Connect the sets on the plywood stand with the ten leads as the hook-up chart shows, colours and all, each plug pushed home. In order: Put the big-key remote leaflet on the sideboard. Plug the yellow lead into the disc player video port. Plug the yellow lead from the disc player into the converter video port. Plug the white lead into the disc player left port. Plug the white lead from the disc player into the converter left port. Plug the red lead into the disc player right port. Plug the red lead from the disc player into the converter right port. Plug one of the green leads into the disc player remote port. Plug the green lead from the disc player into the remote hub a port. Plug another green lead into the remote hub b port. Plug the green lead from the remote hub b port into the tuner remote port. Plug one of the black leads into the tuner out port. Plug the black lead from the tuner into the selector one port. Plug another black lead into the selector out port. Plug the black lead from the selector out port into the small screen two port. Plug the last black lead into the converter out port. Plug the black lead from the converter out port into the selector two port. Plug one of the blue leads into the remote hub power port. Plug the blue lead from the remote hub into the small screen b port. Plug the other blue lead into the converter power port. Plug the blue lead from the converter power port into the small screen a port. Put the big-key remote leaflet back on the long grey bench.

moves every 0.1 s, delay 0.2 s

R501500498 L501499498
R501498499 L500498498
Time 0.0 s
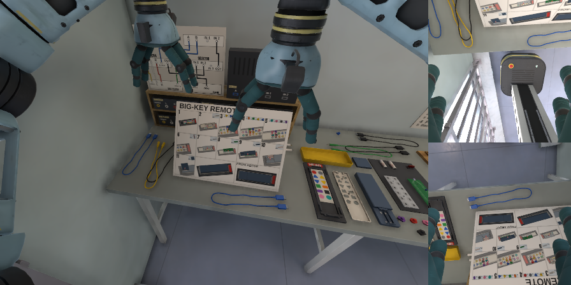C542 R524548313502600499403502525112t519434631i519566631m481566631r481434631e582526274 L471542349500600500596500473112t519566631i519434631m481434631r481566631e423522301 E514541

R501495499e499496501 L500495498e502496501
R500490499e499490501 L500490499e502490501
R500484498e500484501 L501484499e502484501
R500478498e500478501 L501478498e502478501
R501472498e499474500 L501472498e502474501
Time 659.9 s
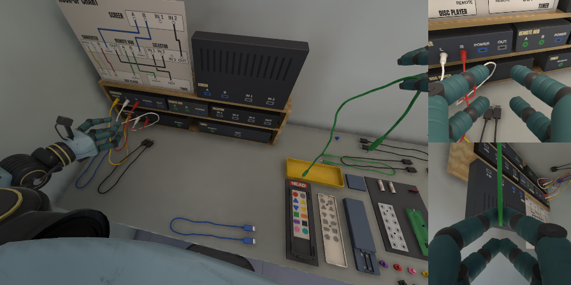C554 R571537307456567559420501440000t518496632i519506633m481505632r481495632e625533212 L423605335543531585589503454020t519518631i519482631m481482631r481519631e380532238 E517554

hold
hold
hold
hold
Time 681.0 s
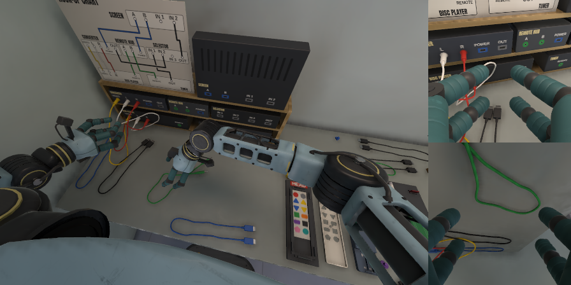C554 R466634312446584497501497400074t518455631i519545631m481546631r481455631e562577280 L423605334543531585589503454020t519518631i519482631m481482631r481519631e381532238 E517554

R558485513502507498500t500505500i500495500m500495500r500505500
R560486514502507497500t500505500i500495500m500495500r500505500
R562488515502507497500t500505500i500495500m500495500r500505500
R561490516501507497500t500505500i500495500m500495500r500505500
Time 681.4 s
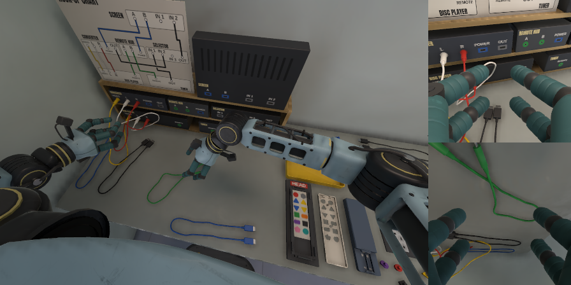C554 R486629317448585504492499400061t518462631i519539631m481540631r481461631e581572278 L423605334543531585589503454020t519518631i519482631m481482631r481519631e381532238 E517554

R560493515501507498500i500496500m500495500r500505500e536490484
R560497514501505498500i500497500
R560499513t500506499i500491499m500491499r500509499
R560501512t500501500i500499500m500498500r500501500
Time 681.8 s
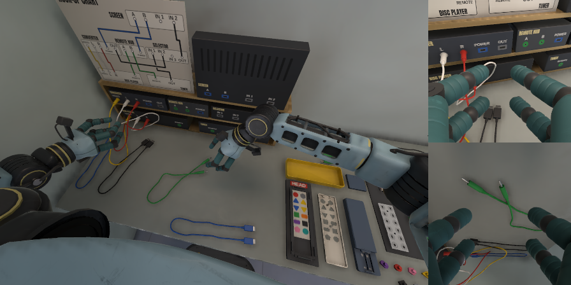C554 R505627323451586509484501401052t518466631i519534631m481535631r481466631e593569273 L423605334543531585589503454020t519518631i519482631m481482631r481519631e380532238 E517554

R560501510t500499500
R561501509
R561501508
R561501508m500501500e521496481
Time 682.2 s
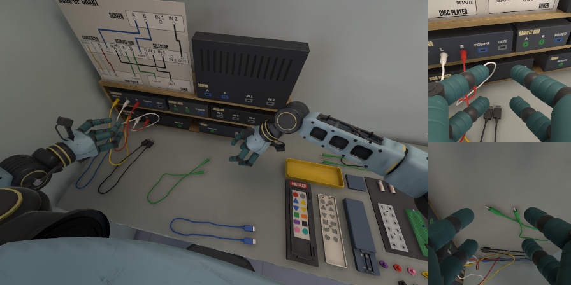C554 R524627327451587510484502401049t518467631i519532631m481532631r481468631e602569267 L423605334543531585589503454020t519518631i519482631m481482631r481519631e380532238 E517554

R560502507e518496483
R551501506e514496487
R540501504
R525501502
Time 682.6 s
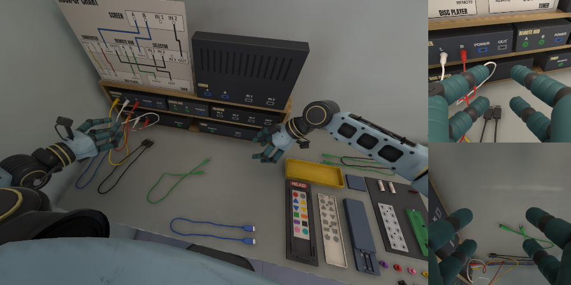C554 R542627329451587509484502401050t518467631i519533631m481533631r481467631e608568261 L423605334543531585589503454020t519518631i519482631m481482631r481519631e380532238 E517554

hold
hold
hold
R501500499500501500500
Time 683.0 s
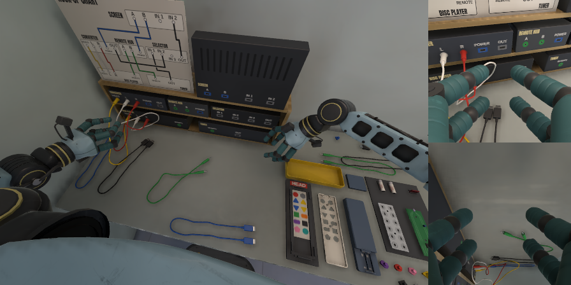C554 R548627330451587509484502401050t518467631i519533631m481533631r481467631e609567260 L423605334543531585589503454020t519518631i519482631m481482631r481519631e380532238 E517554

hold
hold
L509504496500503500500
L518509494500507500500r500499500
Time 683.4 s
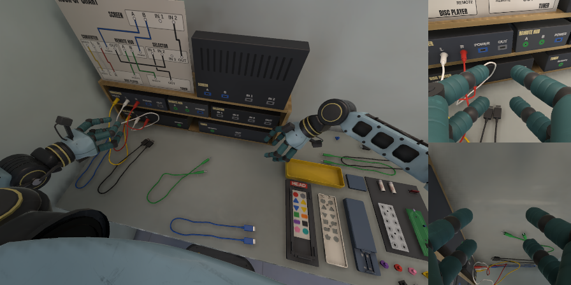C554 R549628330451587510483501401050t518467631i519533631m481533631r481467631e610567259 L423605334543531585589503454020t519518631i519482631m481482631r481519631e380532238 E517554

L530514491500512500500
L538518490500516500500
L544521489500519500500
L545522489500520500500t500499500i500501500r500499500
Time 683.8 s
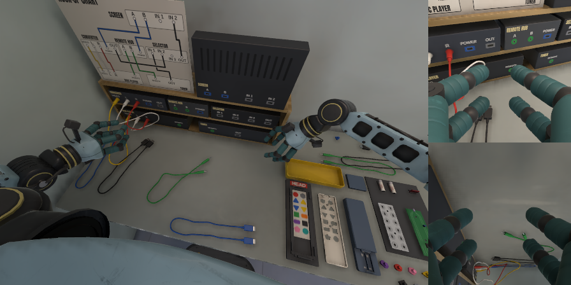C554 R549628330451587510483501401050t518467631i519533631m481533631r481467631e610567259 L430609332552531580583503445020t519518631i519482631m481482631r481518631e379534243 E517554

L544523490500521500500m500501500
L542524490500521500500
L538522492500521500500
L535521492499520501500
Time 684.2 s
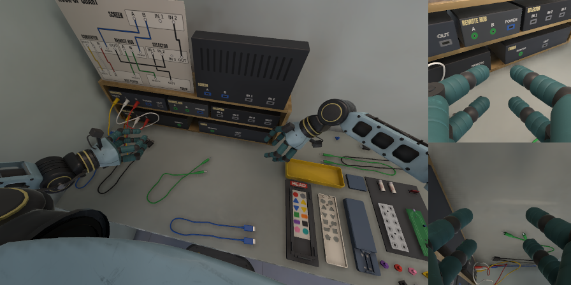C554 R549628330451587510483501401050t518467631i519533631m481533631r481467631e610567259 L443615329566531568571503430019t519517631i519483631m481482631r481517631e378537251 E517554

L531518493497517505500
L529517494495513510500
L528516494494509515500
L528516493494507517500
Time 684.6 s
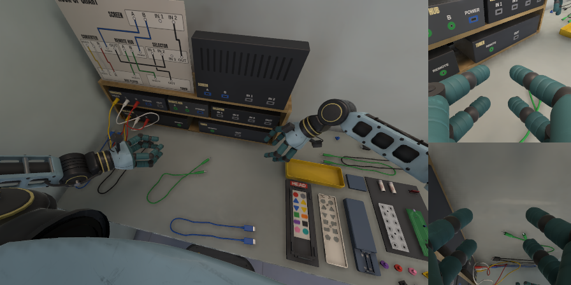C555 R549628330451587510483501401050t518467631i519533631m481533631r481467631e610567259 L455623327578535551553503416018t519517631i519483631m481483631r481517631e378544263 E517554

L527515492494506518500
L526515492493506519500
L525514493493506519500
Re499500501 L525514494494506518500e507509526
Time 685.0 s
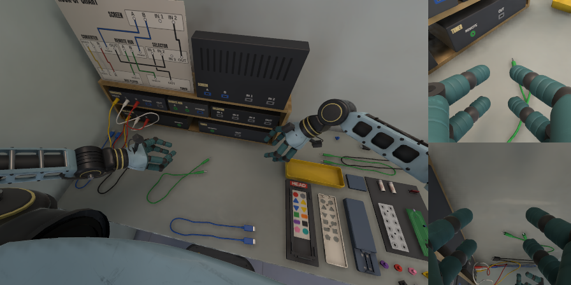C555 R549628330451587510483501401050t518467631i519533631m481533631r481467631e610567259 L462628325575551543547506412018t519517631i519483631m481483631r481517631e378546266 E517554

L525514494494506518500
L525514493493506518500
L523513494493506518500
R500499499 L522513495493506518500
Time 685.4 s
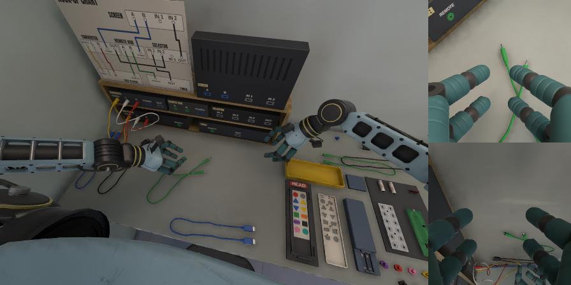C555 R549628330451587510483501401050t518467631i519533631m481533631r481467631e610567259 L470634323563570533538509408018t519517631i519483631m481483631r481517631e381552274 E517554

L521512495493506518500
L521512496493506519500
L520511496493506519500e525550519
L519511496494506519500
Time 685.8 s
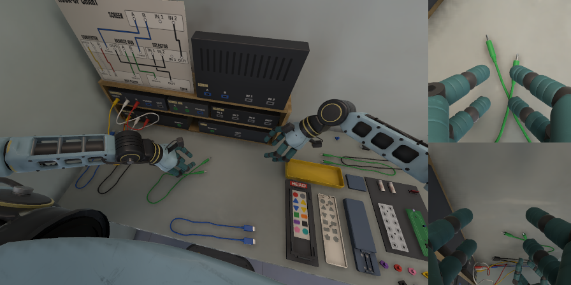C555 R549628330451587510483501401050t518467631i519533631m481533631r481467631e610567259 L476638322552582525531508405018t519517631i519483631m481483631r481517631e383562278 E517554

L517511497494506519500
L515511497494506519500
L514511498493506519500
L512510499493506519500
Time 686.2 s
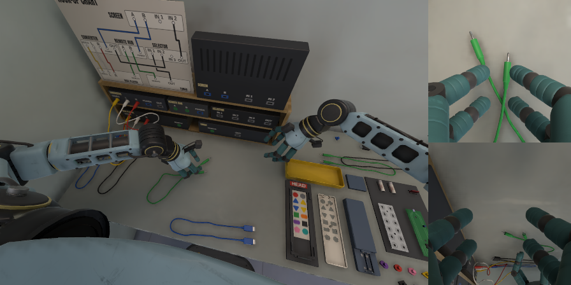C555 R548628330451587510483501401050t518467631i519533631m481533631r481467631e609567259 L481642321533593514522507403018t519517631i519483631m481483631r481517631e394579286 E517554

L510510499493506519500
L508509500494506518500e537513524
L506507499495506516500
L504505500496505513500
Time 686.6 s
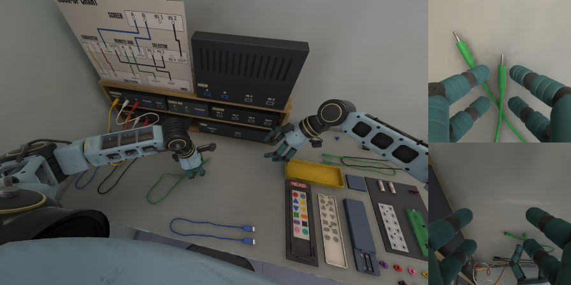C555 R548628330451587510483501401050t518467631i519533631m481533631r481467631e609567259 L484645321516598506516503401018t519517631i519483631m481483631r481517631e403586292 E517554

L502502499497503509500
hold
L500500499
hold
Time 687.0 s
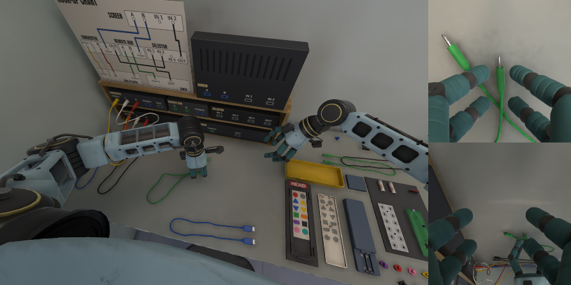C555 R548628330451587510483501401050t518467631i519533631m481533631r481467631e609567259 L485647321503600500510500401018t519517631i519483631m481483631r481517631e411588297 E517554

hold
hold
L498497500501499497500
L497495500502497494500
L495492499503495489500
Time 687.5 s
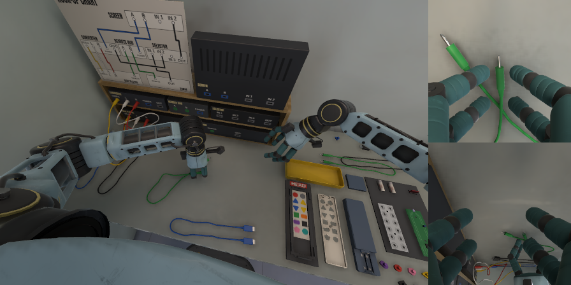C555 R548628330451587510483501401050t518467631i519533631m481533631r481467631e609567259 L485647321502600500510500401018t519517631i519483631m481483631r481517631e412588298 E517554

L494490499504493485500
L493489499504492483500
L493488499504492482500t500499500i500501500
L493489500504492482500m500501500
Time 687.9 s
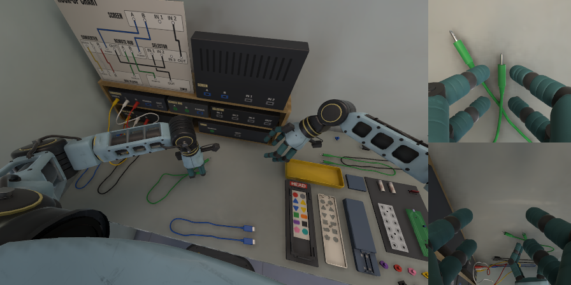C555 R548628330451587510483501401050t518467631i519533631m481533631r481467631e609567259 L484645321514599504516502401018t519517631i519483631m481483631r481517631e407586295 E517554

L493490499504492481500
L493491499505492481500
L492492499505492482500
L492493499506492482500
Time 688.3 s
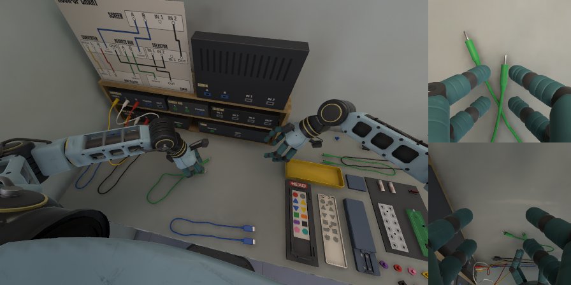C555 R548628330451587510483501401050t518467631i519533631m481533631r481467631e609568259 L482642321533594511525502403016t519516631i519484631m481483631r481517631e396581288 E517554

L493494499507493482500
L494495499508493482500
L494495499508493482500
L494495499508493482500
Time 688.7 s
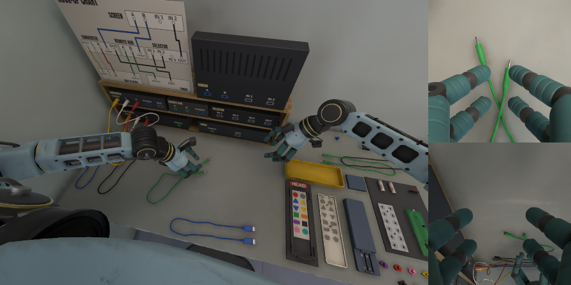C555 R549628330451587510483501401050t518467631i519533631m481533631r481467631e609568259 L480640322551583522535503406016t519516631i519484631m481483631r481517631e387571281 E517554

L495496498508493482500
L496497497508493482500
L498498496507495481500e493498485
L499500494507499481500e494509480
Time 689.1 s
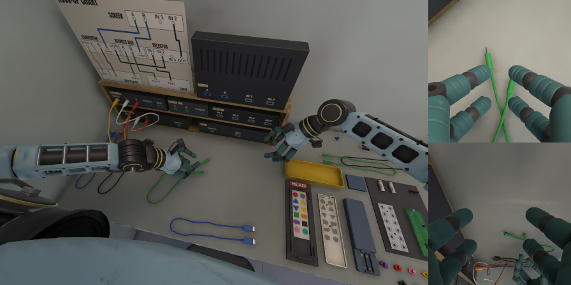C555 R549628330451587510483501401050t518467631i519533631m481533631r481467631e609568259 L479639322562571533543504410016t519516631i519484631m481483631r481517631e383565277 E517554

L499502495507503482500
L498505495508505483500
L498507496509506483500
L499508496508507484500
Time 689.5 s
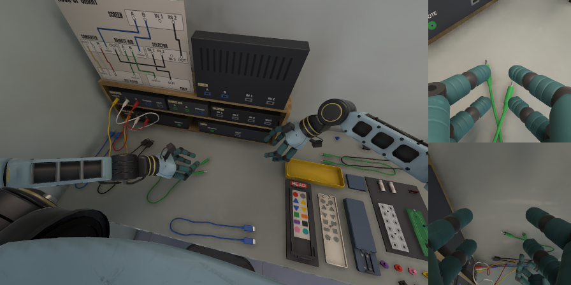C555 R549627330451587510483501401050t518467631i519533631m481533631r481467631e609567259 L480638321575554538544502410016t519516631i519484631m481483631r481517631e382566272 E517554

L500508496507510485500
L503509497505513487500
L504510498504515490500
L503509498503515492500
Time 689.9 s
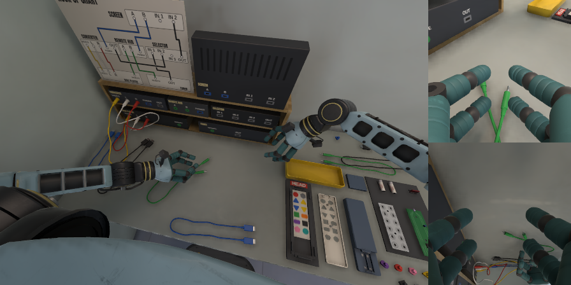C554 R549627330451587510483501401050t518467631i519533631m481533631r481467631e610567259 L480641320588535533535502406016t519516631i519484631m481484631r481517631e383573270 E517554

L502508498502512495500
L500505498501508497500
hold
hold
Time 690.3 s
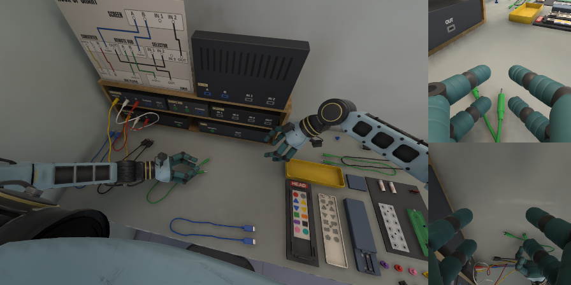C555 R549627330451587510483501401050t518467631i519533631m481533631r481467631e609567259 L481643320594528522522503403016t519516631i519484631m481484631r481517631e385573276 E517554

hold
hold
hold
hold
hold
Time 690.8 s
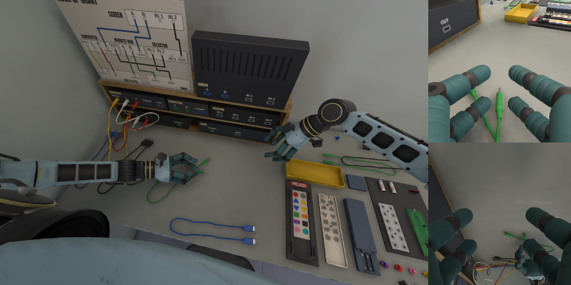C555 R549627330451587510483501401050t518467631i519533631m481533631r481467631e610567259 L481644320594527520520503402016t519516631i519484631m481484631r481517631e386573278 E517554

L501499499
hold
L502499498
hold
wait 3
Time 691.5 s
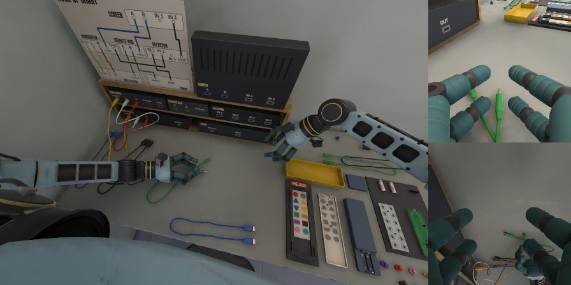C555 R549627330451587510483501401050t518467631i519533631m481533631r481467631e610567259 L481643320594527520520503402016t519516631i519484631m481484631r481517631e386573278 E517554

L501501499
L503502499500500501500t500499500i500501500m500501500r500499500e503499506
L504503500500500502500t500499500i500501500
L505504500500500503500
L506505500499500503500
L506506500499500503500
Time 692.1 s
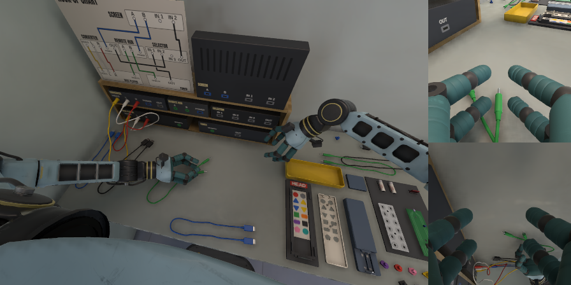C555 R549628330451587510483501401050t518467631i519533631m481533631r481467631e610567259 L482644320594528520520503402015t519515631i519484631m481484631r481516631e387573279 E517554

L505506500499500504500r500499500e504501507
L504506500e504500507
L503506500500500503500e504500507
L502506499
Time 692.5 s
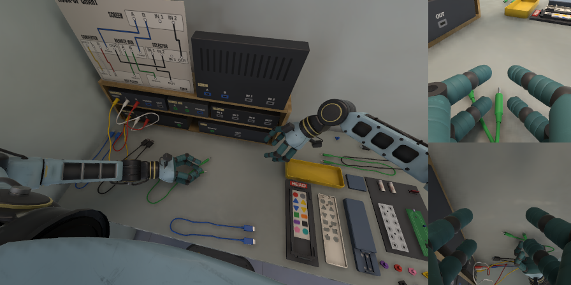C555 R549628330451587510483501401050t518467631i519533631m481533631r481467631e609567259 L484647320593532520520502402014t519515631i519485631m481484631r481516631e388574281 E517554

L502506498
L501505498
L501505499
hold
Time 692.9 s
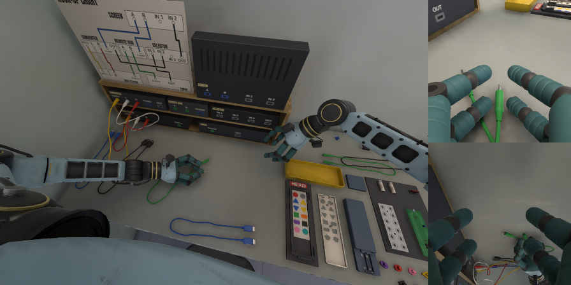C555 R549628330451587510483501401050t518467631i519533631m481533631r481467631e609567259 L484649320592533520520503402014t519515631i519485631m481484631r481515631e389574282 E517554

hold
hold
hold
hold
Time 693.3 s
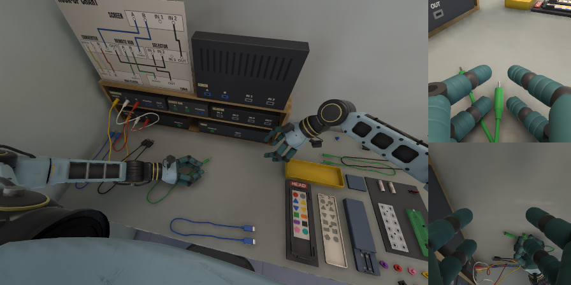C555 R549628330451587510483501401050t518467631i519533631m481533631r481467631e609567259 L485650320592533519520503402014t519515631i519485631m481485631r481515631e389575282 E517554

L500500499m500500501
hold
L499500498t500495500i500505500m500504500r500496500
Lm500505500
Lt500495500i500505500m500506500r500496500
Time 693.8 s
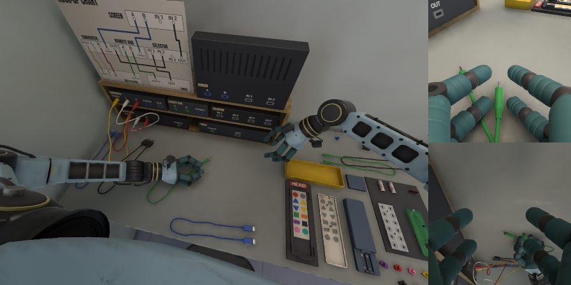C555 R549628330451587510483501401050t518467631i519533631m481533631r481467631e609568259 L484650320592534520520503402014t519515631i519485631m481485631r481515631e389575282 E517554

Lt500495500i500505500m500506499r500495500
Lt500495500i500505500m500507499
Lt500495500i500505500m500505499r500498500
Lt500495500i500505500m500503499r500501500
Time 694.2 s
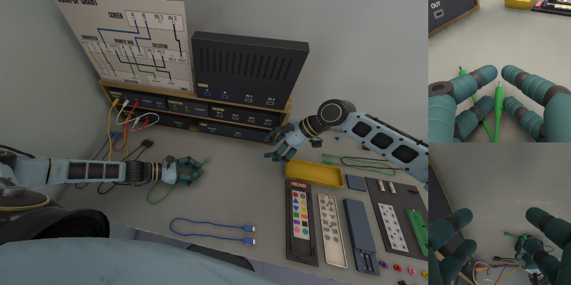C555 R549628330451587510483501401050t518467631i519533631m481533631r481467631e609568259 L484650320592534520520503402001t519508631i519491631m481487632r481511631e389575282 E517554

Lt500494500i500506500
L500501499i500507499
Lt500496498i500505498m500506498r500496499
Lt500493496i500511495m500511496r500490497
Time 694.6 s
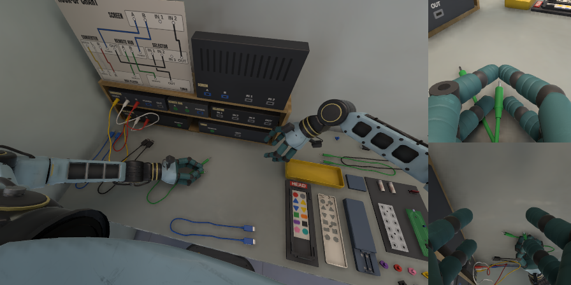C555 R549628330451587510483501401050t518467631i519533631m481533631r481467631e609568259 L484650320592533520520503402000t519505633i519492633m481487632r481512631e389575282 E517554

Lm500512496
Lt500493497
Lt500493497
L500501498499500501500m500511496
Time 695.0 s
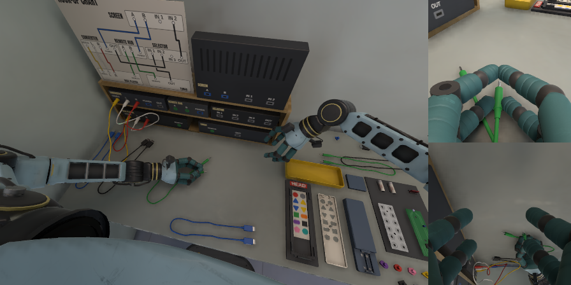C555 R549628330451587510483501401050t518467631i519533631m481533631r481467631e609568259 L484650320592533520520503402000t519504632i519493633m481488632r481509631e389575282 E517554

hold
hold
hold
hold
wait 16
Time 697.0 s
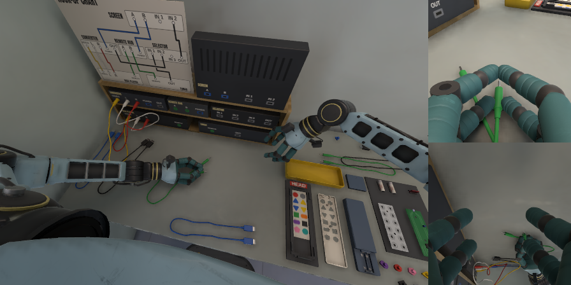C555 R549628330451587510483501401050t518467631i519533631m481533631r481467631e609568259 L484650320592534519519503402000t519504632i519493633m481488632r481509631e389575282 E517554

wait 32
L499495499500499500500
L497491499500498500500
L490489502502493500500
L482491505503488500500e490489490
L472494510505484501500
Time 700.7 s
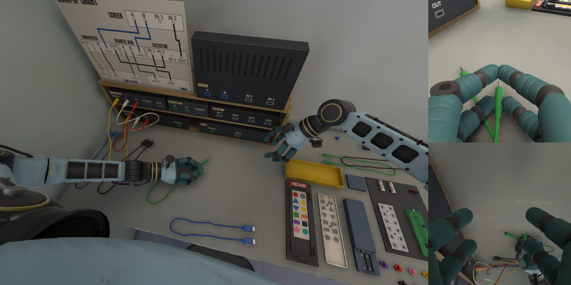C555 R548628330451587510483501401050t518467631i519533631m481533631r481467631e609567259 L484649320592534520520503402000t519504632i519493633m481488632r481509631e389574282 E517554

L465496515505482501500
L461497519506481501500
L458499522506481501500
L457499523506481501500
